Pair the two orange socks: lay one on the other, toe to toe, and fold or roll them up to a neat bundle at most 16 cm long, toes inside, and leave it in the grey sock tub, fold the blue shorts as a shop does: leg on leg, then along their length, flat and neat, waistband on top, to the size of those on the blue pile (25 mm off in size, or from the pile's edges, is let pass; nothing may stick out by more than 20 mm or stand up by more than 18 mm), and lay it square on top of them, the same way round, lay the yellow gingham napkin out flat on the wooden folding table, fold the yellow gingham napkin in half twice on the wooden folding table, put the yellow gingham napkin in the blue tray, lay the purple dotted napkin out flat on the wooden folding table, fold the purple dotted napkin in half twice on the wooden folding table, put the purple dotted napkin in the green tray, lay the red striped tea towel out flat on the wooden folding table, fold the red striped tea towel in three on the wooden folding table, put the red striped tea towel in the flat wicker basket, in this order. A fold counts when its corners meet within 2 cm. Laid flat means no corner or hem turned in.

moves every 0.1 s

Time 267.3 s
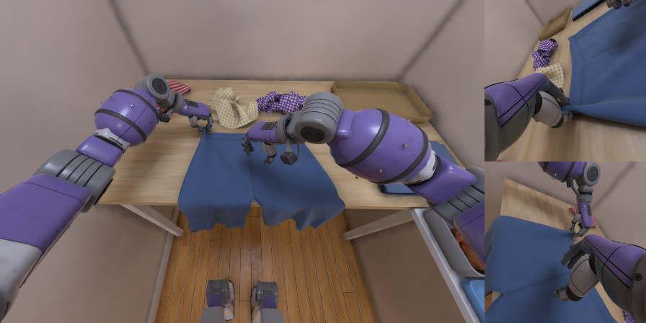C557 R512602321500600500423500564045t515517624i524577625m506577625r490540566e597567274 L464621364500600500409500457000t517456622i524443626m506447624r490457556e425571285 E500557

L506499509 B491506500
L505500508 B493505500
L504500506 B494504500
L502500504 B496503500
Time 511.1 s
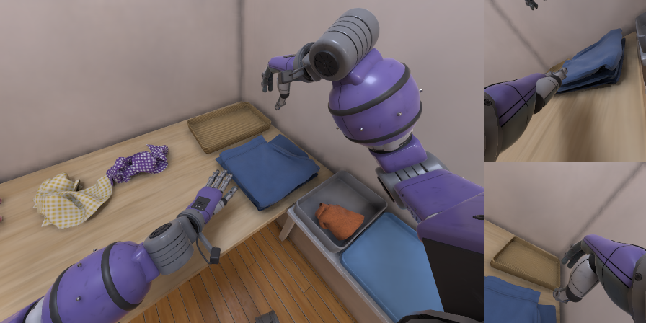C548 R521558360492595530466469589050t515514624i524580625m506579625r490540566e584569299 L483622311510594533474535410030t556396574i526357597m505346602r482355597e408585230 E480549

hold
hold
L507499501499502500500
L515497502499504501500
L524495504499507501500
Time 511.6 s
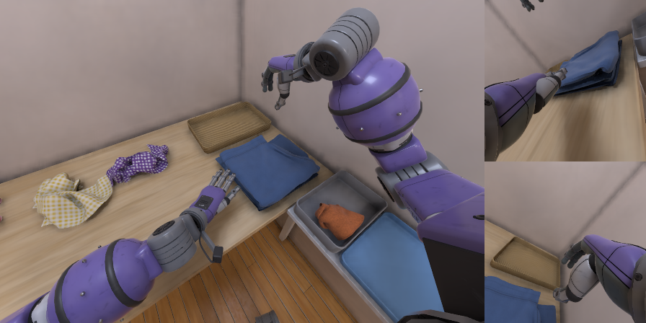C548 R521558360493595530466469589050t515514624i524580625m506579625r490540566e584569299 L486621311511594532471534411030t555396574i526357597m505346602r482355597e410586232 E480549

L531494506499508500500
L533493506499509500500
L535493506499509500500e517497526
L534493506499509500500e517496526
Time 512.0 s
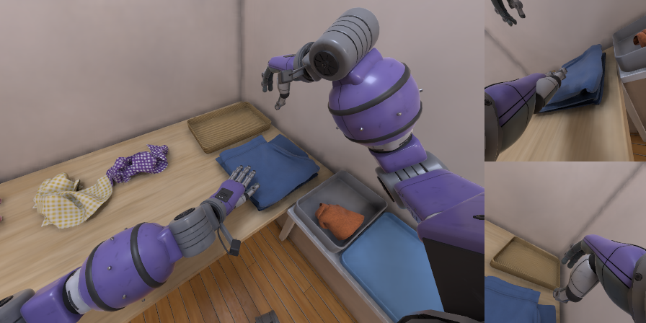C548 R521558360493595530466469589050t515514624i524580625m506579625r490540566e584569299 L500619314514595529459532415030t555396574i526357597m505346602r482355597e417586243 E480549

L533493505499509500500e517496524
L532494505499509501500e518496523
L533493507500509500500e520494523
L533496509500508500500
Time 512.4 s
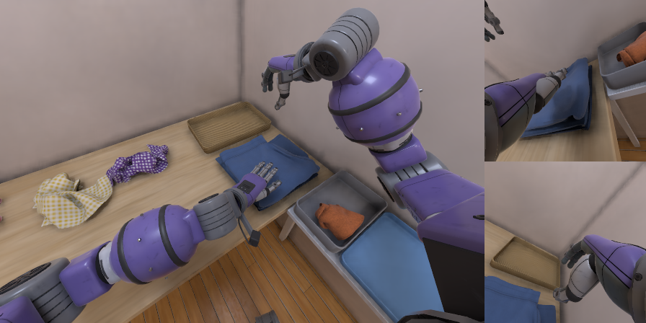C548 R521558360493595530466469589050t515514624i524580625m506579625r490540566e584569299 L514616316517595526448531420030t555396574i526357597m505346602r482355597e425584253 E480549

L533498512499507500500
L533500513499507500500
L532501513499506500500
L531502514500506501500
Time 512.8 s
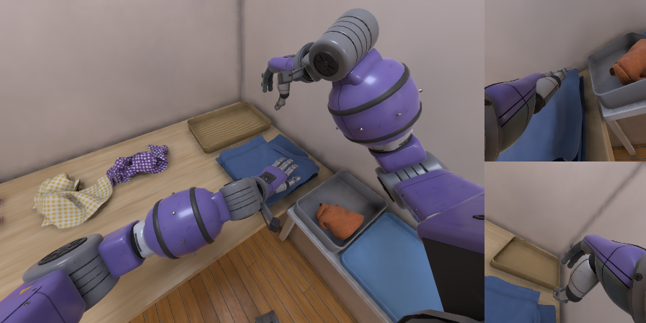C548 R521558360493595530466469589050t515514624i524580625m506579625r490540566e584569299 L529616322519596523440529426030t555396574i526357597m505346602r482355597e436581262 E480549

L531502514500506501500e526489519
L533501514499507500500
L531501513499506500500
L526503512500505500500
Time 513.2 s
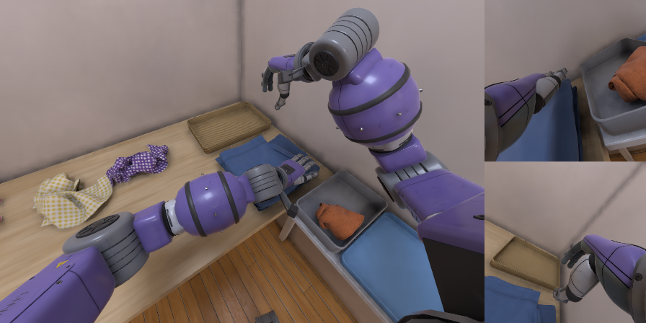C548 R521558360493595530466469589050t515514624i524580625m506579625r490540566e584569299 L542617328519596520433528431030t555396574i526357597m505346602r482355597e448576270 E480549

L518506508500504500500
L509508504
L503509501
L500511500
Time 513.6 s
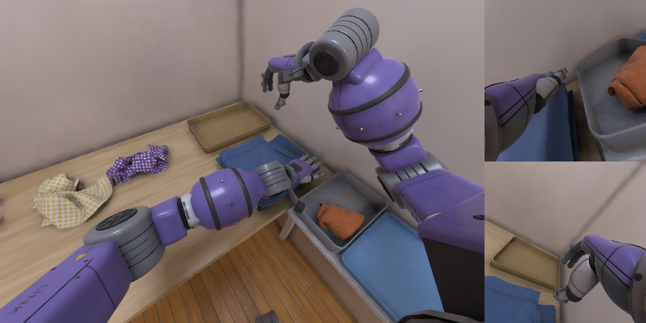C548 R521558360493595530466469589050t515514624i524580625m506579625r490540566e584569299 L547620330520596519430527434030t555396574i526357597m505346602r482355597e454575271 E480549

L500511500
L500511500
L500511500
L500511500
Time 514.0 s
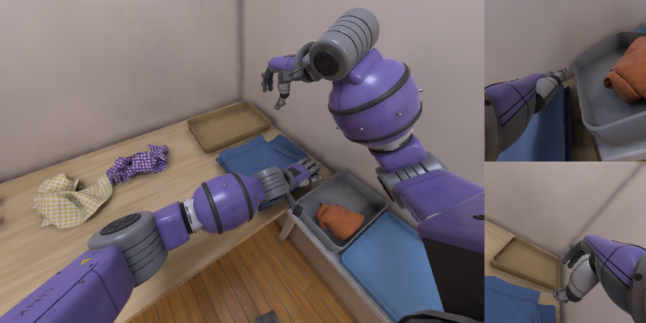C548 R521558360492595530466469589050t515514624i524580625m506579625r490540566e584569299 L547625330520596519430528434030t555396574i526357597m505346602r482355597e455577269 E480549

L500511500
L500511500
L500512500
L500512500
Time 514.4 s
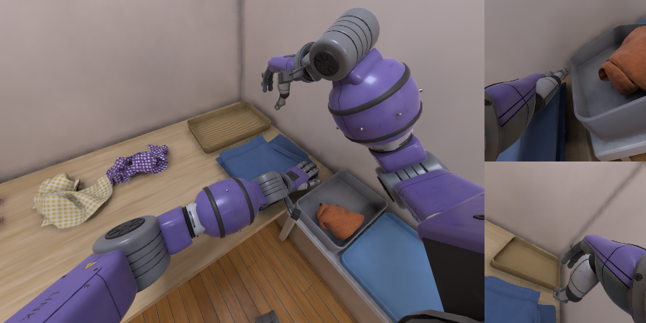C548 R521558360493595530466469589050t515514624i524580625m506579625r490540566e584569299 L547629330520596519430528434030t555396574i526357597m505346601r482355597e456579268 E480549

L499512500m499501501
L499510500m499503503
L499509500r500503503
Lm499505505r500504505
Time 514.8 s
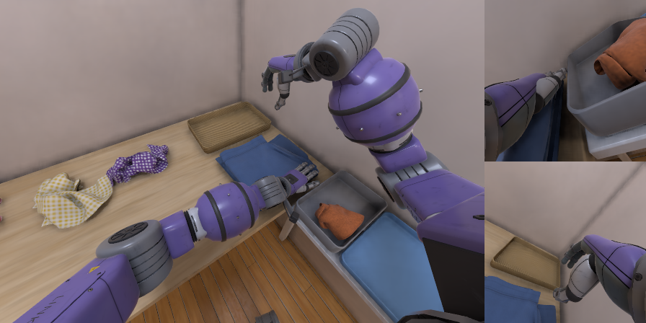C548 R521558360493595530466469589050t515514624i524580625m506579625r490540566e584569299 L548632330521596520430530435031t555396574i526356597m505344598r482352593e457580267 E480549

Lt501500500m499505506
Lm498506507r501506507
Lt499500500m498506508r501506507
Lt500500501r501507507
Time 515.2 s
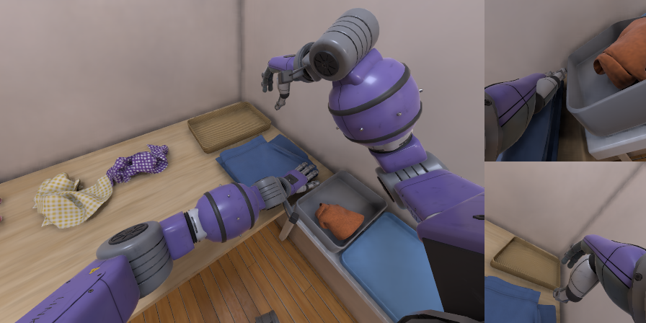C548 R521558360493595530466469589050t515514624i524580625m506579625r490540566e584569299 L548632330522595521431531435031t555396574i526356597m505345599r482353595e457581267 E480549

Lm498507508r501507507
Lt501500500r501507508
Lm498507508
hold
Lt502501500r502507508
Lm498507508
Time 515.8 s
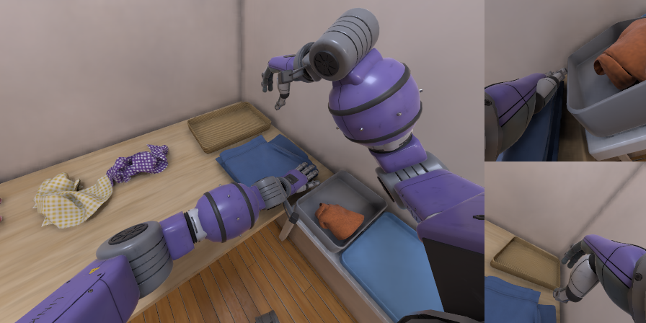C548 R521558360493595530466469589050t515514624i524580625m506579625r490540566e584569299 L548632330522595522431531435030t555396575i526356597m505346601r482354596e457581267 E480549

Lt501500500r502507508
Lm498508508
Lr502507508
Lt502500499
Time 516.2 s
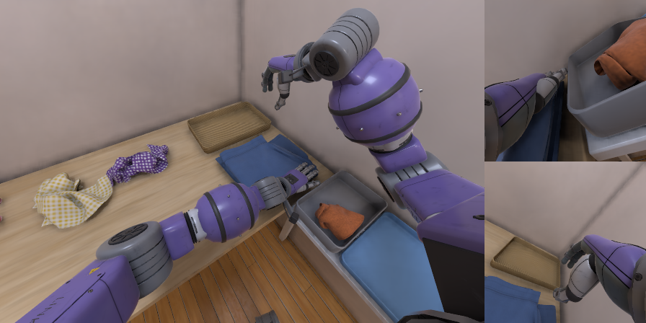C548 R521558360493595530466469589050t515514624i524580625m506579625r490540566e584569299 L548632331522595522431531435030t556396575i526356597m505347602r482355597e457581267 E480549

Lt501500500r502507508
Lr502508508
Lt501501500
Lt501500500
Lt499500500
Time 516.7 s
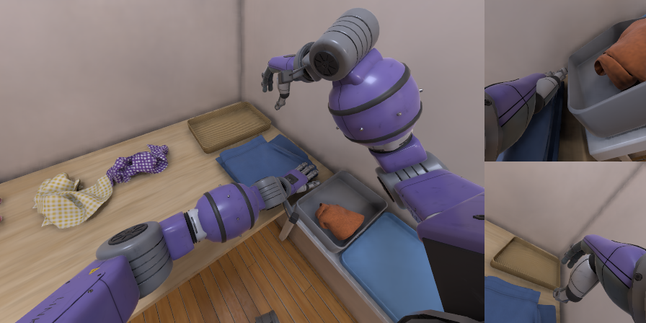C548 R521558360492595530466469589050t515514624i524580625m506579625r490540566e584569299 L548632331522595522431531435030t556396574i526356597m505347602r482355597e457581267 E480549

Lm498506506r503507507
hold
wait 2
L497503499
L497497499r503508508e498492507
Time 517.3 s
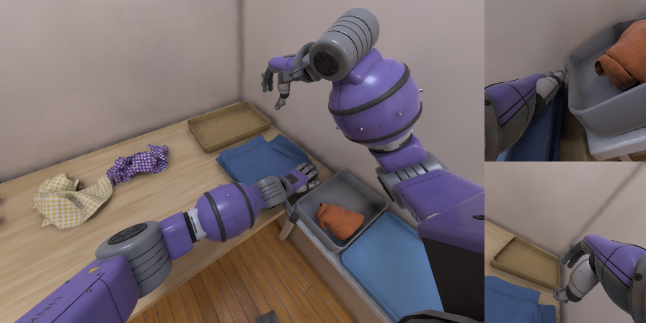C548 R521558360492595530466469589050t515514624i524580625m506579625r490540566e584569299 L548631330522595521431531435029t555396574i526356597m505348603r483356598e457581267 E480549

L498489499m498505506
L498483499
L498479499m498502502r501503503
L498477499m499500500r499500500
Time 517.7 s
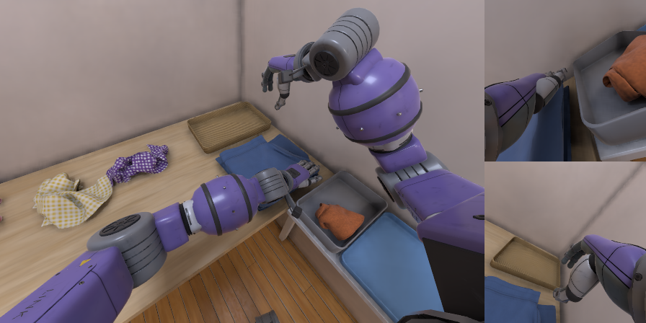C548 R521558360492595530466469589050t515514624i524580625m506579625r490540566e584569299 L547623330520596519430528434027t555396574i526357597m502352608r485362604e454577269 E480549

L494480497499499500500m501497496r498495496
L489483495500498500500m502495495r498494494
L482488491500496500500r499496495
L475495488501494500500m501498498
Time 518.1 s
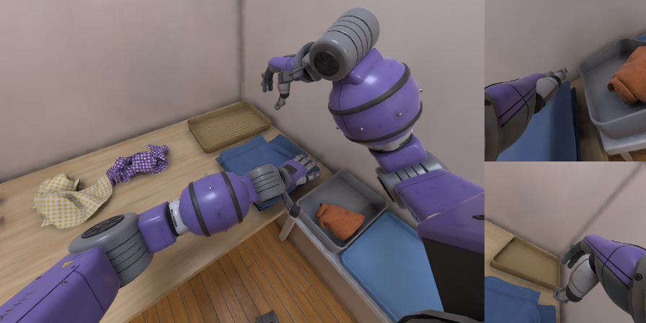C548 R521558360492595530466469589050t515514624i524580625m506579625r490540566e584569299 L541617327520596520433528431030t555396574i526357597m504347602r483356598e448577269 E480549

L471499486501492499500e473511485
L469500485501492499500e472511483
L467500484501492500500
L467501484500492500500
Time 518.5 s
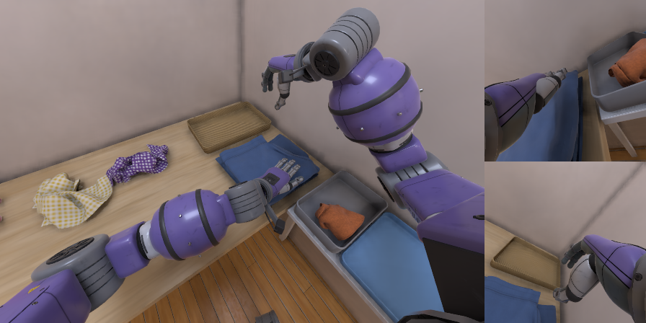C548 R521558360492595530465469589050t515514624i524580625m506579625r490540566e584569299 L527617320518595525443531424030t555396574i526357597m504347602r483356597e436582261 E480549

L467501485500492499500
L467501485501492499500
L467501486501492500500
L467501488501492500500e477502478
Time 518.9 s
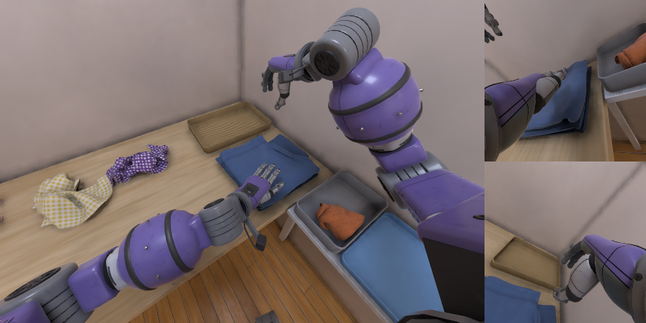C548 R521558360492595530465469589050t515514624i524580625m506579625r490540566e584569299 L513617314516595528453532418030t555396574i526357597m504347602r483356597e426587250 E480549

L466503490501492500500e476500479
L466505493500492500500
L465507496500492500500
L464507498501492500500
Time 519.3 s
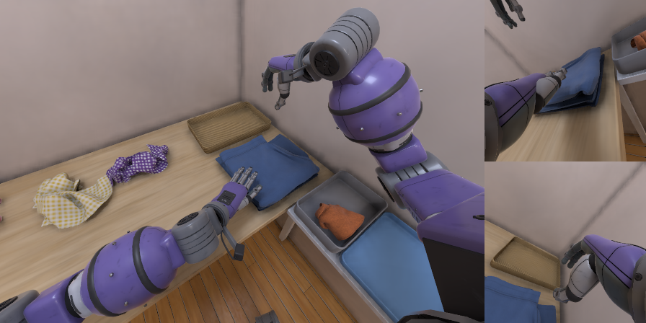C548 R521558360492595530465469589050t515514624i524580625m506579625r490540566e584569299 L498619312513594531463534413030t555396574i526357597m504347602r483356597e417587241 E480549

L465508498501492500500
L466508499500492500500
L472506499500494500500
L480504499500496500500e490496490
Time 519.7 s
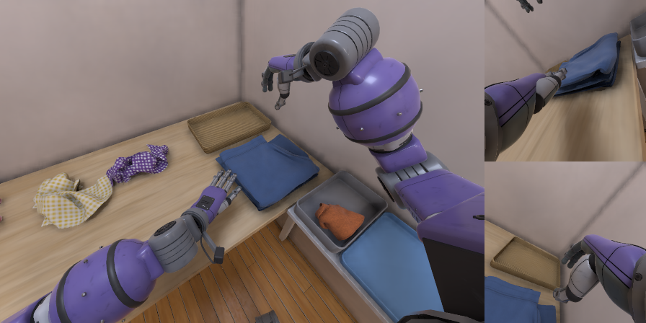C548 R521558360492595530466469589050t515514624i524580625m506579625r490540566e584569299 L485622311510594532472534410030t555396574i526357597m504347602r483356597e410586232 E480549

L490502500500497500500e495497496
L497501500
hold
hold
R505505498t500502500i500497500m500497500
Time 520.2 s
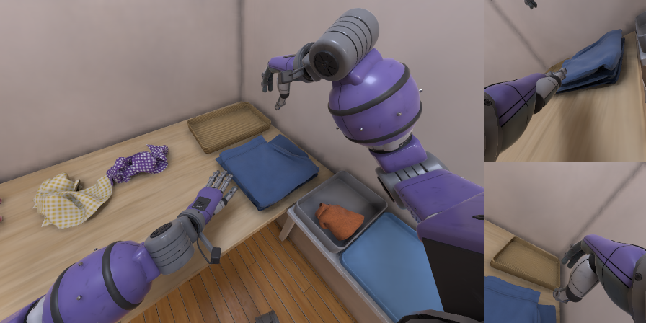C548 R521558360492595530466469589050t515514624i524580625m506579625r490540566e584569299 L483622311510594533474534410030t555396574i526357597m504347602r483356597e409585231 E480549

R510511497499501499500t500504500i500495500m500495500
R517519495498502499500t500504500i500495500m500495500
R521523494498503499500t500504500i500495500m500495500
R523526493498502498500t500503500i500496500m500495500
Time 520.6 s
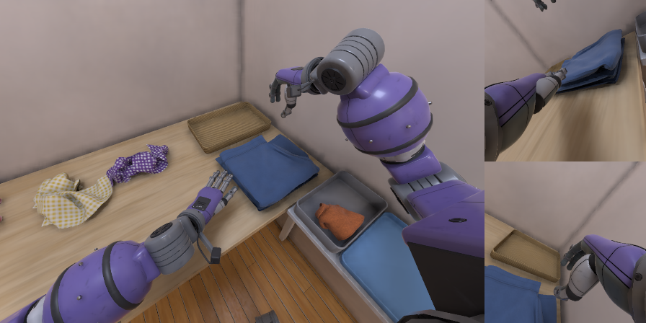C548 R527565358494596528467471590040t515518624i524574625m506573625r490540566e590571292 L483622311510594533474534410030t555396574i526357597m504347602r483356597e409585231 E480549

R523526493499502498500t500503500i500496500m500495500
R522526493499503498500t500503500i500496500m500495500
R522526493498503498500t500503500i500496500m500495500
R522526493497502498500t500503500i500496500m500495500
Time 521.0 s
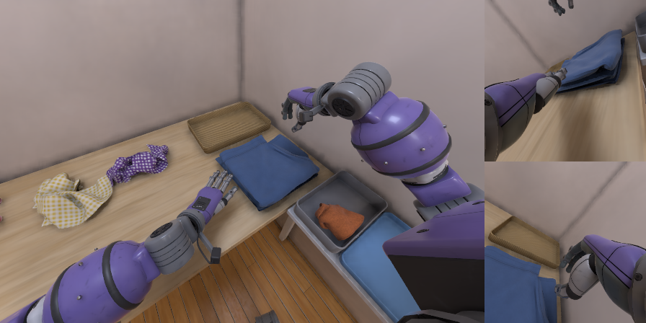C548 R537576355498596526470474592030t515522624i524568625m506567625r490540566e599573281 L483622311510594533474534410030t555396574i526357597m504347602r483356597e409585231 E480549

R522526492498502498500t500503500i500496500m500495500
R522525493498503498500t500503500i500496500m500495500
R522525493498503498500t500504500i500496500m500495500
R522526494t500504500i500496500m500495500
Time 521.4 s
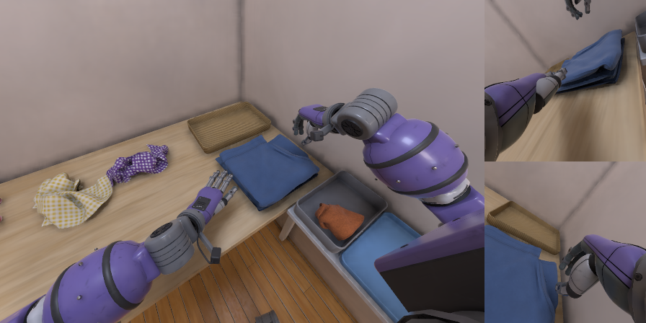C548 R547587352501597523473478594021t515526624i524563625m506560625r490540566e604574271 L483622311510594533474534410030t555396574i526357597m504347602r483356597e409585231 E480549

R522528493499502499500t500504500i500496500m500496500
R520527493t500504500i500495500
R520528493t500504500i500495500
R519529494t499504500i500497500
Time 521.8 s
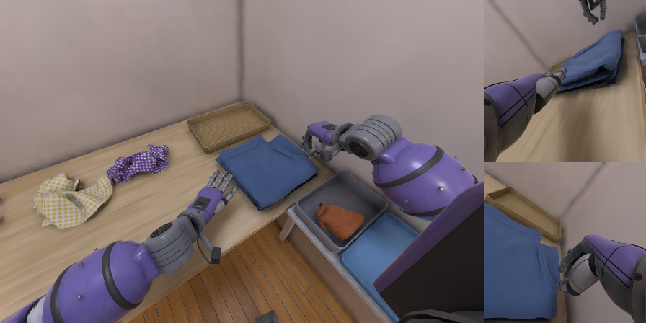C548 R556599349502597523474479594011t516531624i524558625m506557625r490540566e607577259 L483622311510594533474534410030t555396574i526357597m504347602r483356597e409585231 E480549

R518528494t499504500
R514524495t500504500
R509520497t500504500
R504516499t501503499i500498499m500498499r500500499
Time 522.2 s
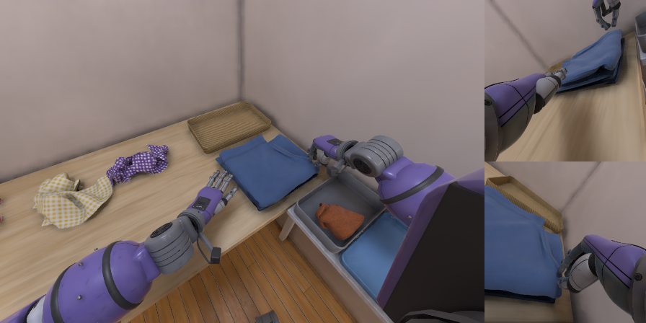C548 R562609347502597523474479594006t515535624i524556625m506556625r490540566e608579251 L483622311510594533474534410030t555396574i526357597m504347602r483356597e409585231 E480549

R501513499t500501500i500499500m501500500r500500499
R500511499t500502500i500499500m500498500
R500511500t500507498i499497499m500497498r500500498
R500511500t501511496i499494498m499494497r500500497
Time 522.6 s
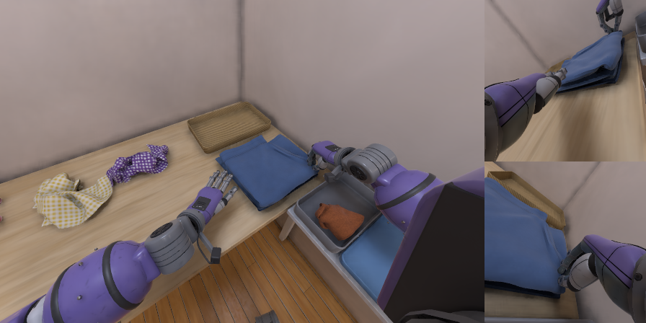C548 R562614347503597523474479594000t515539623i523554625m506554625r490540565e606580249 L483622311510594533474534410030t555396574i526357597m504347602r483356597e409585231 E480549

R500511500t501507498i499496499m500496499r500500497
R500509500t500502500i500498500m500499500r500500497
R500507500i500499500r500500497
R500506499t500499500r500500497
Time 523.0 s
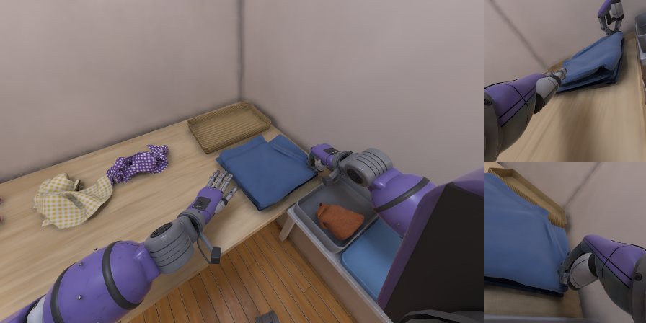C548 R562617347502597523474478594000t515543622i523552624m506552624r490540561e606581248 L483622311510594533474534410030t555396574i526357597m504347602r483356597e409585231 E480549

Rt500498500i500501500m500500501r500501498
Rt500498501r500501500
Rt500497502r500501501
Ri501502501m500501500r500500503
Rt500497501
Rr500499503
hold
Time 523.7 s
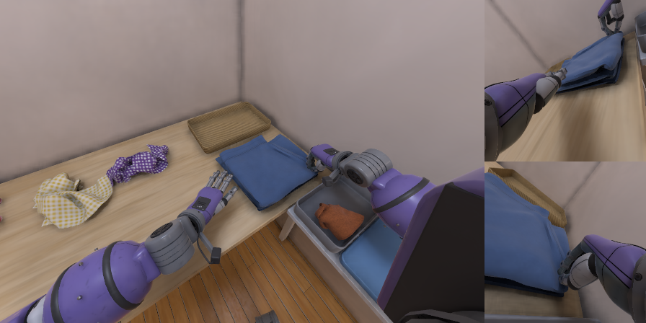C548 R562617347502597523474478594000t515541623i523552624m506553625r490540563e605581248 L483622311510594533474534410030t555396574i526357597m504347602r483356597e409585231 E480549

Rr500500502
hold
hold
hold
hold
hold
hold
hold
Rr500500501
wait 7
R500500500
R500495500
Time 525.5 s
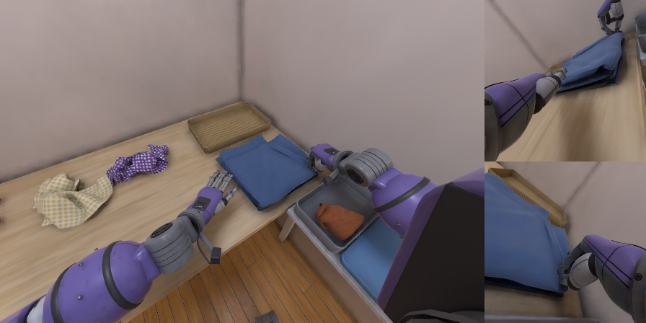C548 R562617347502597523474478594000t515541624i523552624m506553625r490541565e606581248 L483622311510594533474534410030t555396574i526357597m504347602r483356597e409585231 E480549

R500488500499500499500
R499483501
R496483505
R494487509
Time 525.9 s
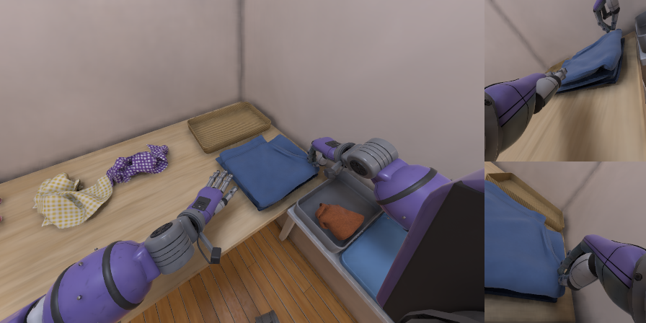C548 R561610348503597522474479594000t515539624i524553625m506553625r490541565e607579251 L483622311510594533474534410030t555396574i526357597m504347602r483356597e409585231 E480549

R492495511t500498500i500503500m500503500r500499501
R492501511
R494506509
R497509505m500501501
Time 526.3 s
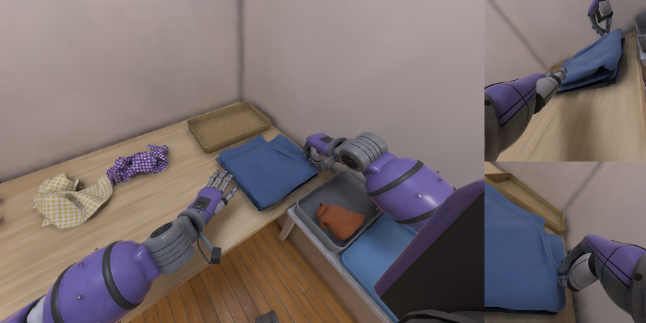C548 R559611352503597522474479594004t515537624i524556625m506556625r490540566e605580257 L483622311510594533474534410030t555396574i526357597m504347602r483356597e409585231 E480549

R498510502
R499511500
R500511500
R500511500
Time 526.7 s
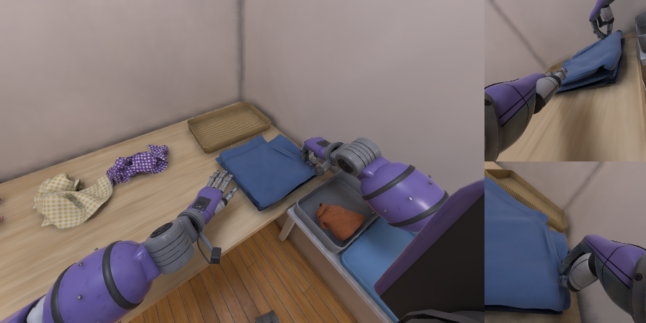C548 R558616352503597522474479594004t515538624i524556625m506557626r490540566e603582256 L483622311510594533474534410030t555396574i526357597m504347602r483356597e409585231 E480549

R500509500t500500501
R500507500
R500506500
R500506500t501497501i500500501
Rt501496501
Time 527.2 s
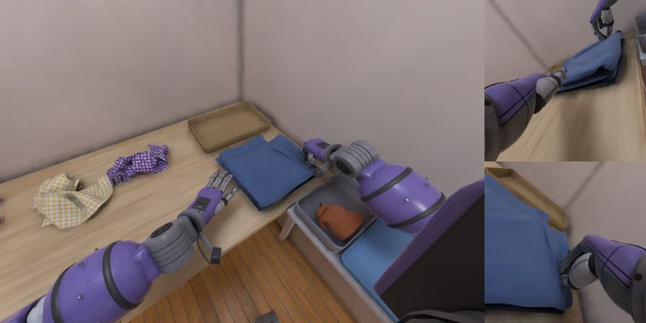C548 R558617353503597523474479594001t514540624i524557625m506557626r490540566e603583256 L483622311510594533474534410030t555396574i526357597m504347602r483356597e409585231 E480549

Rt501495501
hold
Rt502494502
hold
Rt502494502
Rt502493502
hold
Ri500501500
Rt502493502
Rt503492502i500501500
hold
R500506499i500500499
Rt503492501
hold
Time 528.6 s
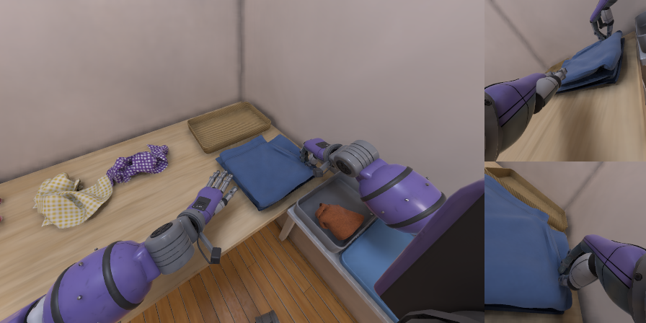C548 R558617353503597523474479594003t515539624i524556625m506557626r490540566e603583256 L483622311510594533474534410030t555396574i526357597m504347602r483356597e409585231 E480549

Rt503491502i500500501
hold
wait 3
Rt503491503
hold
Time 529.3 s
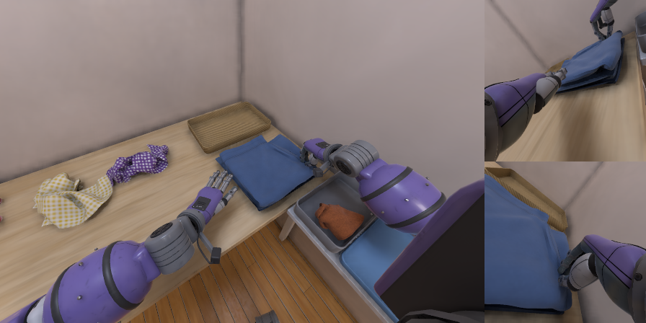C548 R558617353503597523474479594003t515538624i524556626m506557626r490540566e603583256 L483622311510594533474534410030t555396574i526357597m504347602r483356597e409585231 E480549

hold
R500502499t503490502
R500497499i500501500
R500489499
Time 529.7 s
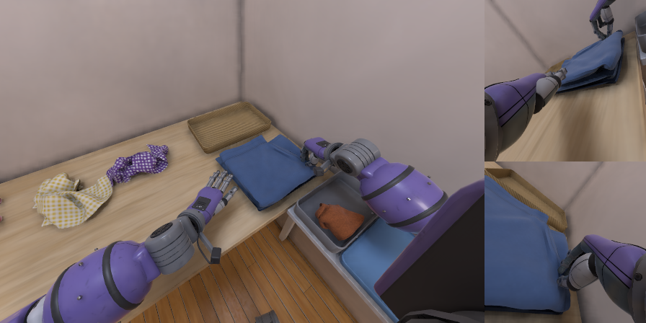C548 R558615352503597522474479594007t516534625i523556626m506557626r490540566e603582256 L483622311510594533474534410030t555396574i526357597m504347602r483356597e409585230 E480549

R499482499
R497478499t500496501
R493477500t499501500
R487476499t498507499
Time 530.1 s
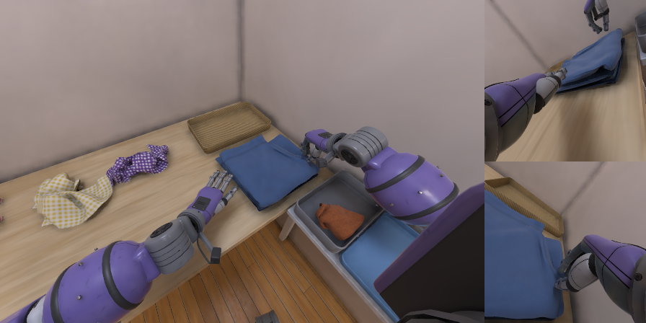C548 R556606352503597522474479594012t517530626i524557626m506557626r490540566e605580259 L483622311510594533474534410030t555396574i526357597m504347602r483356597e409585231 E480549

R482476499t498508498i500499500
R479475499
R478475499
R482479498
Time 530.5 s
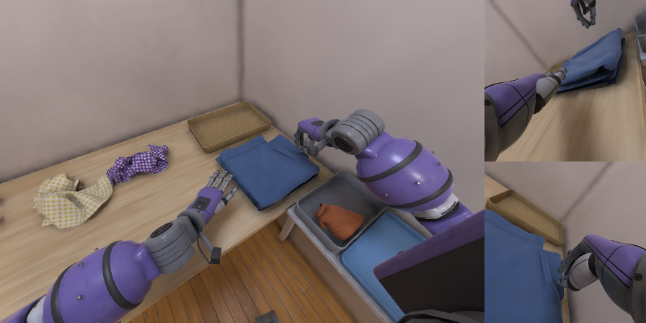C548 R547595352503597522474479594004t515537624i524556626m506557626r490540566e602579266 L483622311510594533474534410030t555396574i526357597m504347602r483356597e409585231 E480549

R487485499
R493492499
R498498500
hold
hold
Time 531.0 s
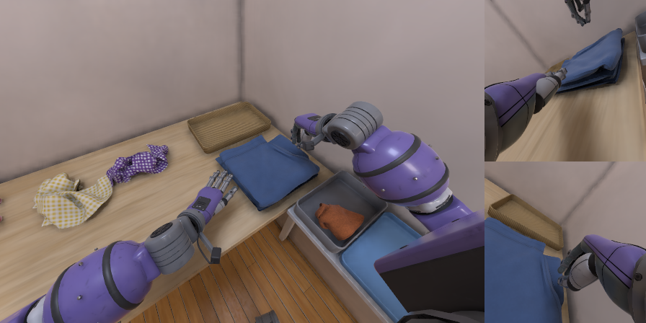C548 R545592351503597522474479594004t515537624i524556626m506557626r490540566e601579270 L483622311510594533474534410030t555396574i526357597m504347602r483356597e409585231 E480549

L499504500502500500500
L498507500504500499500
L497511499506500498500
L496514499508500498500
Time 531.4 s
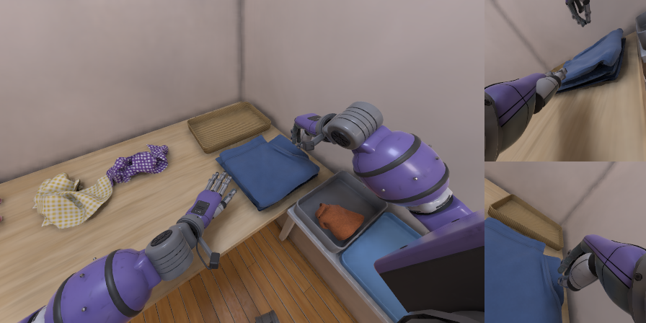C548 R545592351503597522474479594004t515537624i524556626m506557626r490540566e601579270 L482625311511591539474540412030t555396574i526357597m504347602r483356597e409587227 E480549

L496516499508500498500
L496516499508500497500
L497513499507500498500
L497510499505500499500
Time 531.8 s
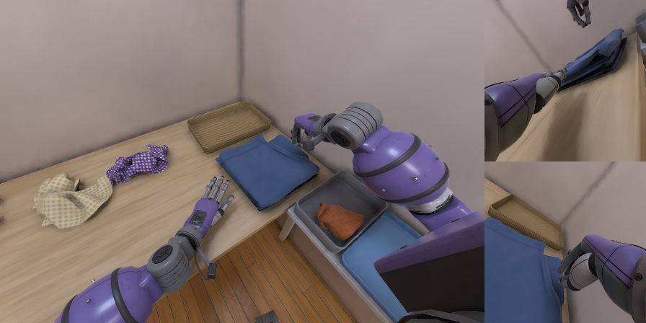C548 R545592351503597522474479594004t515537624i524556626m506557626r490540566e601579270 L481631311514586548475550417030t555396574i526357597m504347602r483356597e411591218 E480549

hold
hold
hold
R507509494499498501500
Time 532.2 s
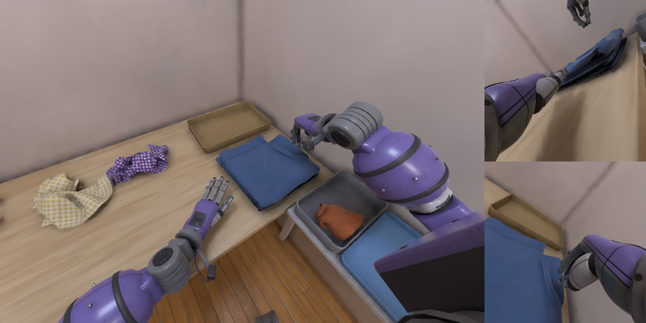C548 R545593351503597522474479594004t515537624i524556626m506557626r490540566e601579270 L480632311514586549476551418030t555396574i526357597m504347602r483356597e412592217 E480549

R514519488498496501500
R518523485498496501500 L501500499
R517523486499496501500
R517524486499496501500
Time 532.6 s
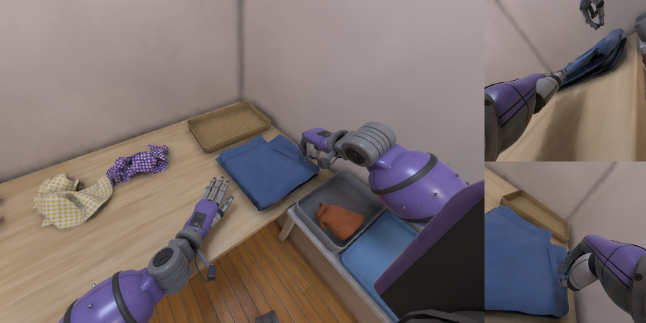C548 R552603345500598520468481593004t515537624i524556626m506557626r490540566e606578258 L481632311514586549476551418030t555396574i526357597m504347602r483356597e412592217 E480549

R516524486498496500500
R512522489498497500500
R507518493499498501500
R504516497
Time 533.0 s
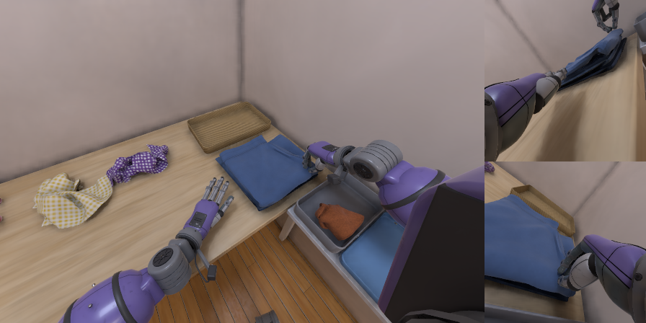C548 R557611341498598518464483592004t515537624i524556626m506557626r490540566e608578249 L481632311514586549476551418030t555396574i526357597m504347602r483356597e412592217 E480549

R502515499
R500514500
R499512500
R499510500
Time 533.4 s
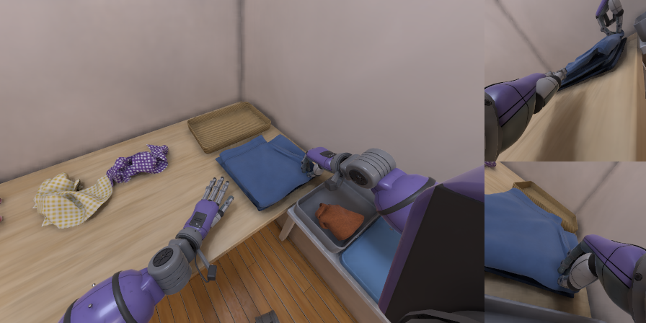C548 R557617341498598518464483592003t515537624i523556625m506556625r490540566e607579247 L481632311514586549476551418030t555396574i526357597m504347602r483356597e412592217 E480549

R500508500
Ri500501500m500501500
R501504500
hold
Ri501502501
Rt500501500i501503501m500502501
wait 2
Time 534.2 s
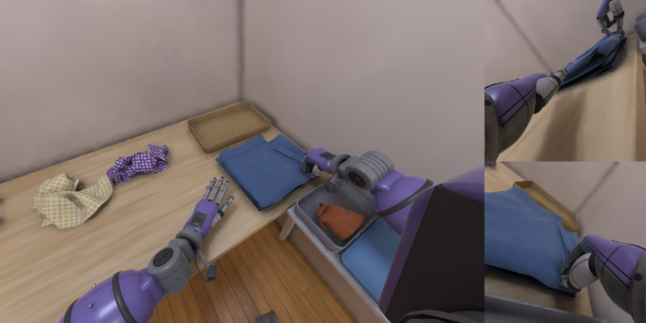C548 R557618341498598518464482592003t515538624i524555625m506556625r490540566e607580247 L481632311514586549476551418030t555396574i526357597m504347602r483356597e412592217 E480549

R501493500m501502502
R500483499i501503501
R497480497
R492483493i500499500
